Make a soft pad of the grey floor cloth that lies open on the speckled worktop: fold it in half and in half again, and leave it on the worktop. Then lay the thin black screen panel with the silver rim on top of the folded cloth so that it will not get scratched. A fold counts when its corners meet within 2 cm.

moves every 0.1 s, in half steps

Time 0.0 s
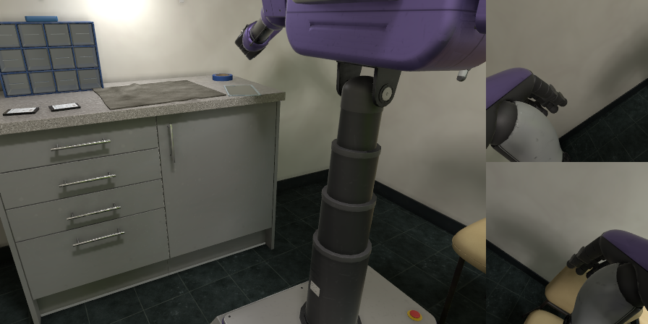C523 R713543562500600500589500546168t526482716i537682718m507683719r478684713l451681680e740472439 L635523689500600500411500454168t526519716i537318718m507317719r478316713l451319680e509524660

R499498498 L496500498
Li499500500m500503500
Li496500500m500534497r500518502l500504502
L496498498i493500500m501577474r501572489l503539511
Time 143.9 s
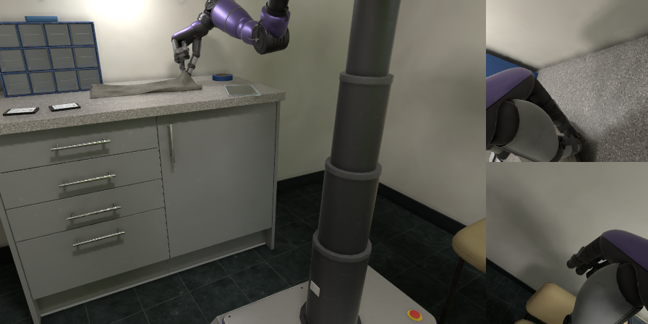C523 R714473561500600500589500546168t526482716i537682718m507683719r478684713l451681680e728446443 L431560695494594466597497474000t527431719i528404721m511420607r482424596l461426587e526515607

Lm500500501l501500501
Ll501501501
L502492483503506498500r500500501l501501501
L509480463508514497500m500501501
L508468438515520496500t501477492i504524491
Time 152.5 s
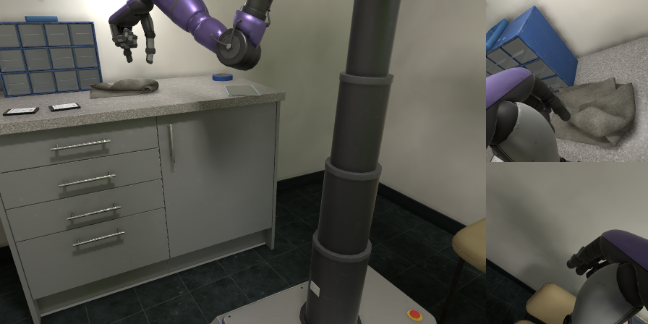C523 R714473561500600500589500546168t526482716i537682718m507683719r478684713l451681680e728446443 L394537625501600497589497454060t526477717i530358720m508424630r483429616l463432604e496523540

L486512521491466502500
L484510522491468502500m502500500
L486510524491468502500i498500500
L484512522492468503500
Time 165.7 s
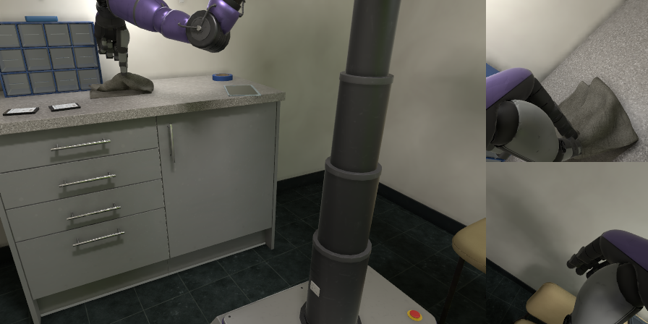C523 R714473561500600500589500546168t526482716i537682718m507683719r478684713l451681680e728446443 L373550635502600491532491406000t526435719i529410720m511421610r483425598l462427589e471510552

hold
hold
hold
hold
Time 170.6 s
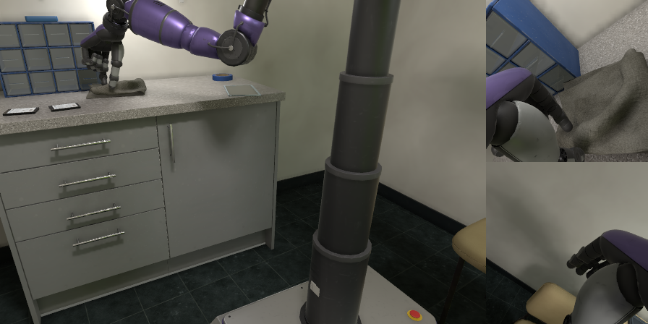C523 R714473561500600500589500546168t526482716i537682718m507683719r478684713l451681680e728446443 L361560618487599493574505432019t526450718i526385720m511423625r483428612l462431604e495522556

L498468497502500499500m499500504r500501503l501500500
L492456486502502496500r500501502
L484452472504506492500m500500503r500501502
L471460456505508486500m500500502r500501501e458482485
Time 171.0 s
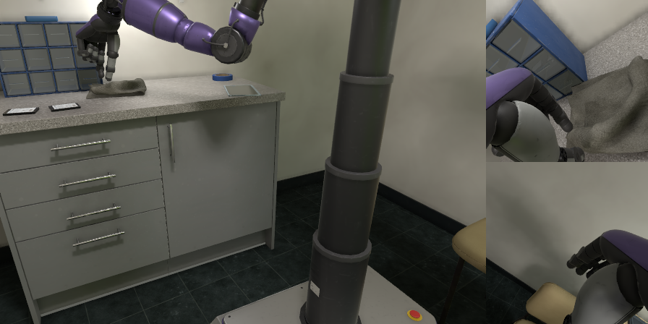C523 R714473561500600500589500546168t526482716i537682718m507683719r478684713l451681680e728446443 L359550615490599495572504431019t526449718i527386720m511424629r483429615l463431604e490520554

L464472447507510482500i500501500e450478481
L465480449508510484500m499500501e454478477
L471484456506508488500e468484482
L485490474i501501500e491496492
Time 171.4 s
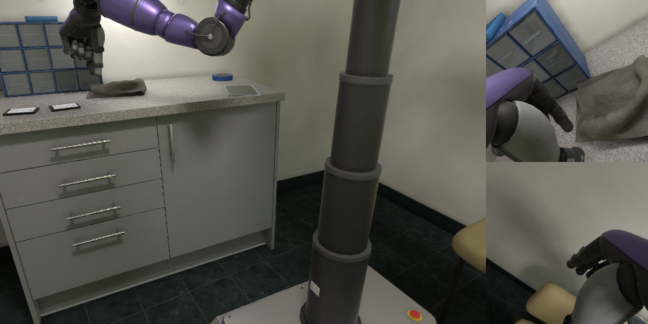C523 R714473561500600500589500546168t526482716i537682718m507683719r478684713l451681680e728446443 L353546605500600501567501425018t526449718i527386720m510424630r483429615l463431604e477514549

Lm499500500
L500502500498498501500
L497502500m499500500
L493502498t500504500i500496500m499500500
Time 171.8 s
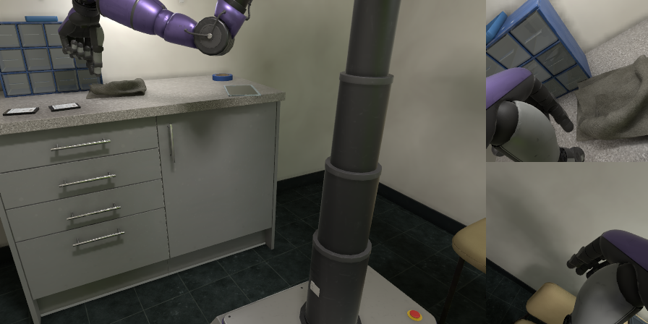C523 R714473561500600500589500546168t526482716i537682718m507683719r478684713l451681680e728446443 L353546605500600500567500426018t526449718i528387720m510424630r483429615l463431604e476513548

L483500498500508500500t500512500i501488500m498500500
L472498499500518500500t500514500i501486500
L460496498499524498500m498500500
L456498499500526500500i501496500
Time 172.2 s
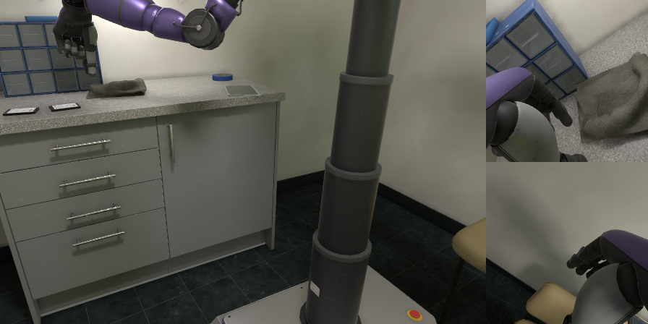C523 R714473561500600500589500546168t526482716i537682718m507683719r478684713l451681680e728446443 L347546605501600499555499417039t526463718i530373720m508424630r483430615l463431604e468508545

L453496501501526502500e456466479
L454496500501524502500i501500500m499500500e456462466
L460496498501520502500e464466467
L469498496504516502500e482480476
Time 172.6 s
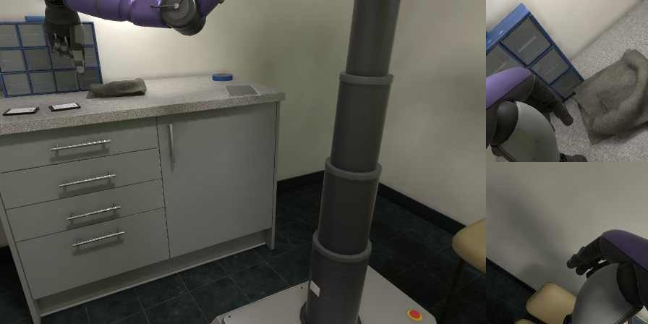C523 R714473561500600500589500546168t526482716i537682718m507683719r478684713l451681680e728446443 L339545605502600498539497408040t526464718i532373720m507424630r483430615l463431604e453495540

L480500498505508504500e503502485
hold
L496502498
hold
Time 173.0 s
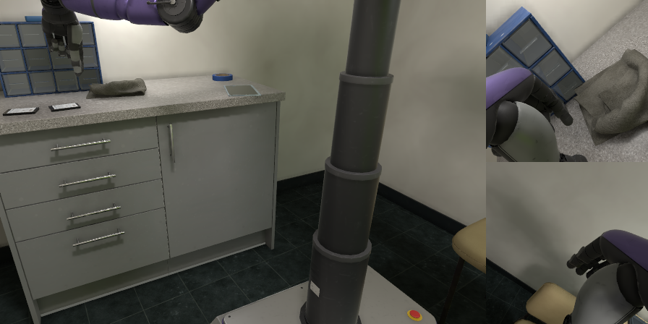C523 R714473561500600500589500546168t526482716i537682718m507683719r478684713l451681680e728446443 L338545605500600499537499407040t526464718i532373720m507424630r483430615l463431604e451493538

hold
hold
hold
L496502501
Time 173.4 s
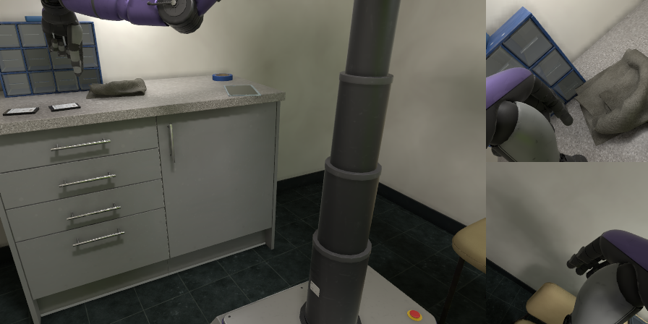C523 R714473561500600500589500546168t526482716i537682718m507683719r478684713l451681680e728446443 L338545605500600500537500407040t526464718i532373720m507424630r483430615l463431604e452494538

hold
hold
hold
L511512514504508502500t500493500i497502499m501500500
L526524530510516503500i497503499
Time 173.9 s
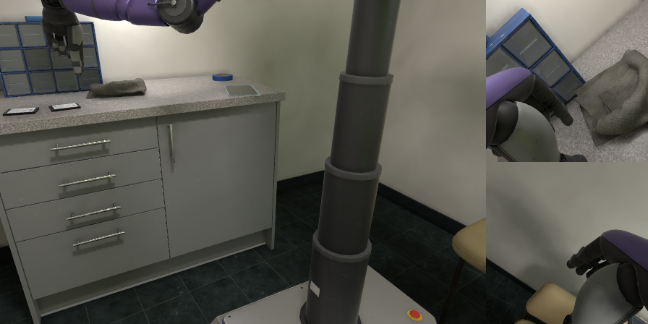C523 R714473561500600500589500546168t526482716i537682718m507683719r478684713l451681680e728446443 L338545605500600500536500407039t526464718i532373720m507424630r483430615l463431604e452494538

L535532541512520503500
L533532543512522503500e539538515
L528538536512518503500e536534517
L521542527510514500500i500502500e533528513
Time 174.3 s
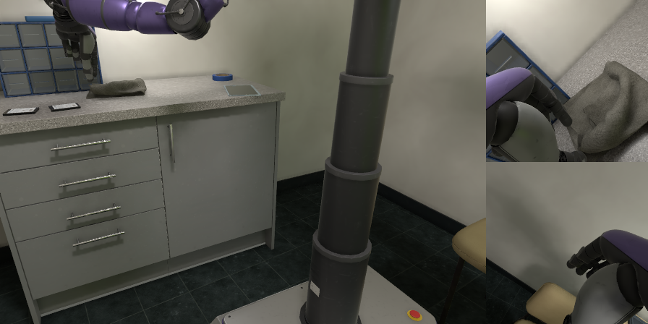C523 R714473561500600500589500546168t526482716i537682718m507683719r478684713l451681680e728446443 L346553616496599510520510403032t526457718i530374719m508424630r483430615l463431604e457499541

L512544516509508498500t500497500i500500499e525522506
L503544508t501490498i501507499m500499497r500500497l501500497e521518491
L497540500502500499500t500501500i499501500m500499501r500500501l501500500e517514477
L496534498r500500501l500500501e519514482
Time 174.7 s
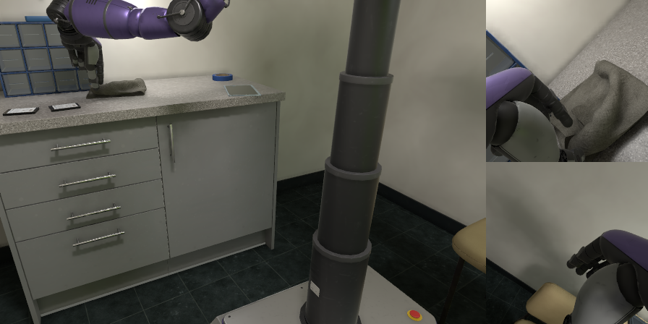C523 R714473561500600500589500546168t526482716i537682718m507683719r478684713l451681680e728446443 L348562619498599513516513402024t527451717i531377719m508424628r483430614l463431603e458499540

L498522497i499500501
Li500501500
Li499502500
Lt500496500i498503500m501500500
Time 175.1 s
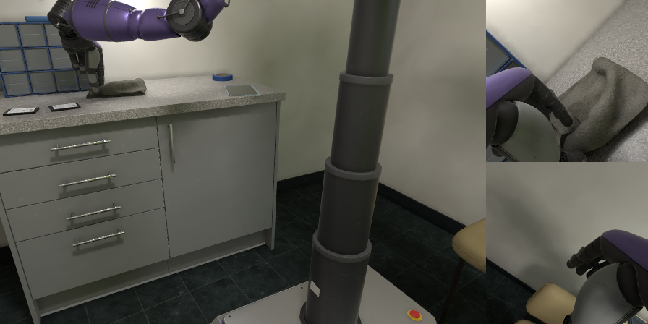C523 R714473561500600500589500546168t526482716i537682718m507683719r478684713l451681680e728446443 L349565619498599513516514402032t526457718i530375719m508424630r483430616l462431604e458500539

Lt500495500
Lt500495500
Lt500496500i498504500m501499501
Lt500496500i498505500
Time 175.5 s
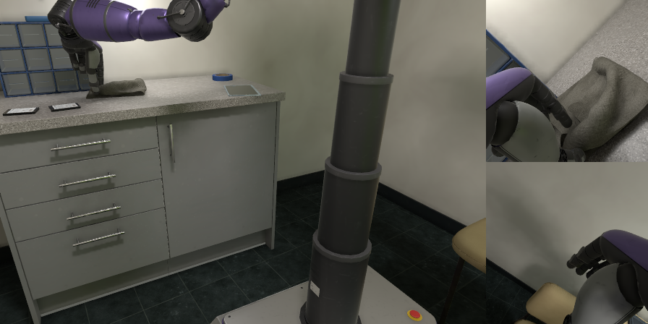C523 R714473561500600500589500546168t526482716i537682718m507683719r478684713l451681680e728446443 L349565619498599513516514402025t526451718i528376720m509425629r483430616l462431604e458500539

Lt500496500i499505500
Lt500496500i499506499
Lt500496500i499506499m501500500
Lt500496500i499506500
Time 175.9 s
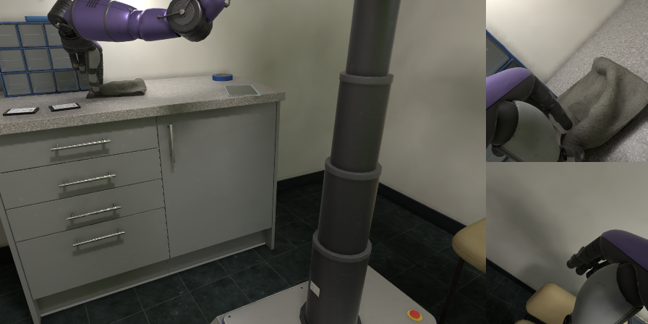C523 R714473561500600500589500546168t526482716i537682718m507683719r478684713l451681680e728446443 L349565619498599513516514402017t527446718i527382719m510424630r483430615l462431604e458500539

Lt499496500i499504500
Lt500497500i500505500
Lt500496500i500506500
Lt500496500
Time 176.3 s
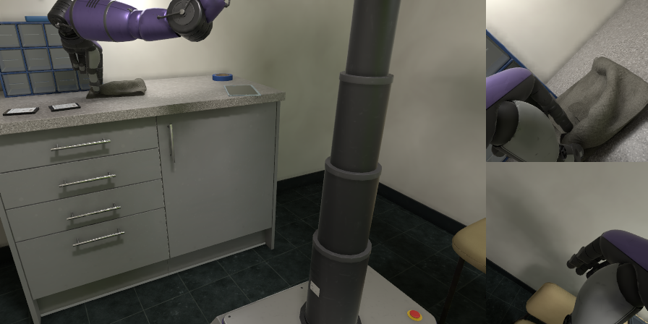C523 R714473561500600500589500546168t526482716i537682718m507683719r478684713l451681680e728446443 L349565619498599513516514402010t526442718i527388720m511424629r483430616l462431604e458500539

Lt500496500i500506500
Lt500496500i501506500
Lt500496500i501506500
Lt500496500i501506500
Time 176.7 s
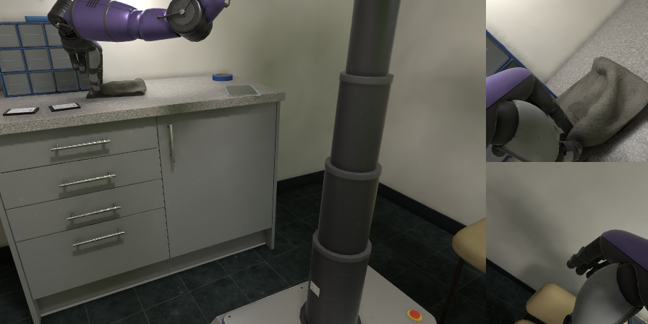C523 R714473561500600500589500546168t526482716i537682718m507683719r478684713l451681680e728446443 L349565619498599513516514402001t527437718i528396720m511424630r483430616l462431604e458500539

Lt499496500i500506500
Lt499496500i500506500
Lt500495500i501507500
Lt500495500i501507500
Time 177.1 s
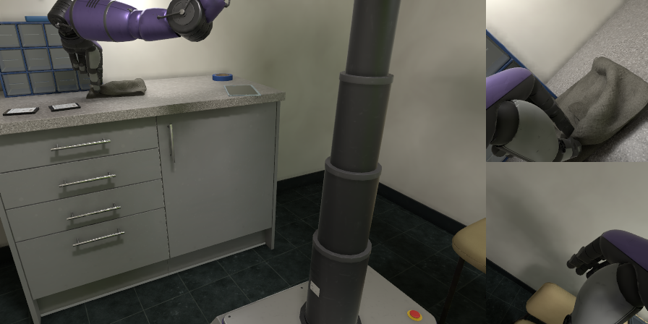C523 R714473561500600500589500546168t526482716i537682718m507683719r478684713l451681680e728446443 L349565619498599513516514402000t526433718i528402720m511424630r483430616l462431604e458500539

Lt500494499i501508499
Lt500493499i501509498
Lt501488496i502512496m500500499r500500499l501500499
Lt502475492i504525491m500500495r500500495l501499496
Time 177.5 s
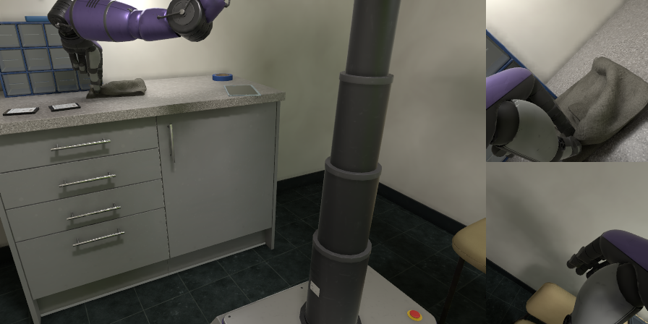C523 R714473561500600500589500546168t526482716i537682718m507683719r478684713l451681680e728446443 L349565619498599513516514402000t526433719i528405721m511424629r483430615l463432604e458500539

Lt504463486i506537485m500501494
L496502498t505462485i507539484m500500494r500500495l501499496
Lm500500494r500500495l501499496
Lt504462484m500500494r500499495l501499496
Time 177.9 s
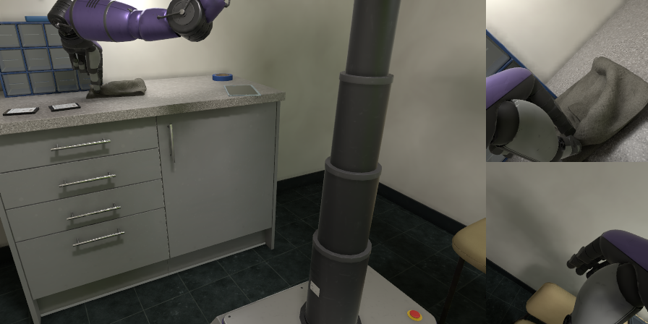C523 R714473561500600500589500546168t526482716i537682718m507683719r478684713l451681680e728446443 L349565619498599513516514402000t526432719i529407721m511424622r483430609l463430599e458500539

Lm500500495r500499495l501499496
Lt505461485i507538484m500500495r500499495l500499496
Lm500500495r499499495l500499496
Lm500499495r499499495l500499496
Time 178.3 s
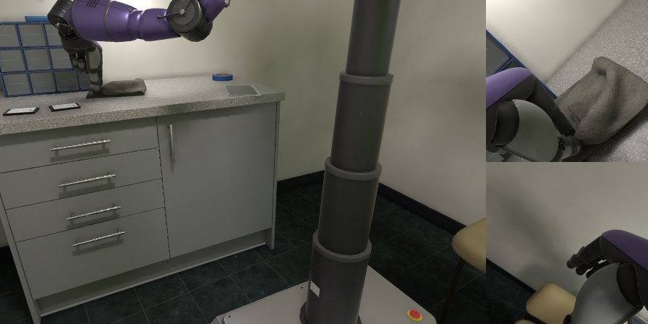C523 R714473561500600500589500546168t526482716i537682718m507683719r478684713l451681680e728446443 L349565619498599513516514402000t525432719i529408720m511424614r483429603l462428593e458500539

Lr499498496l500499496
Lt505460484m500498497l500499497
Lm500498498r500497498
hold
Lr499498499
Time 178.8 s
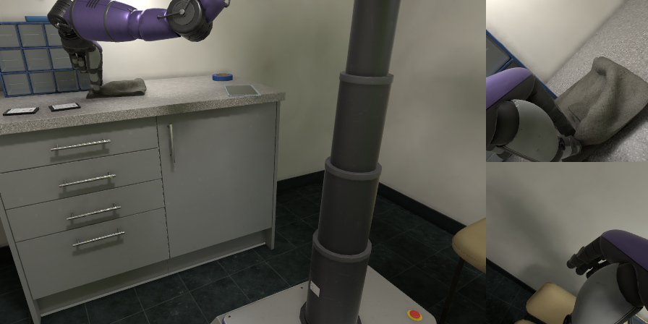C523 R714473561500600500589500546168t526482716i537682718m507683719r478684713l451681680e728446443 L349565619498599513516514402000t525432719i529408720m511421610r482425598l461427589e458500539

hold
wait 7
L491494489494498499500
L487486480490494497500
L486482475490492497500
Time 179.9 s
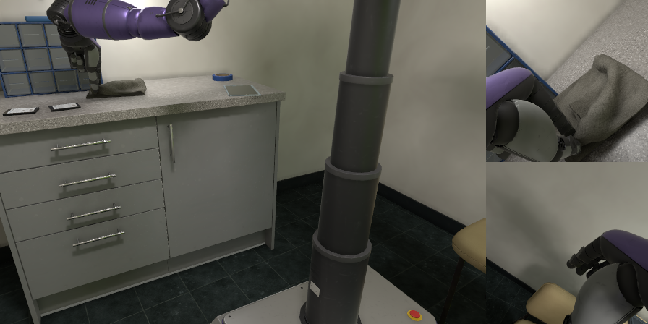C523 R714473561500600500589500546168t526482716i537682718m507683719r478684713l451681680e728446443 L348563616498600510519510402000t525432719i529408720m511421610r482425598l461427589e457499538

L486488475488492497500
L484496477488492497500
L481500479485490497500
L480508478485490497500
